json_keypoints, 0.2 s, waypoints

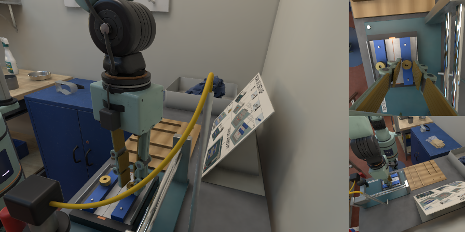R 715 -39 81, 0 0 -100, 98 -22 0, 34. Camera 899 -373 439, -23 87 -44, 96 28 5
{"arm": {"points": [714.8, -39.3, 200.5, 688.2, -33.3, 80.6, 741.0, -45.0, 80.4]}}

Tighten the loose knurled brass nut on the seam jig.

{"arm": {"points": [715.0, -39.1, 200.2, 690.2, -50.6, 80.3, 739.2, -27.7, 80.2]}}
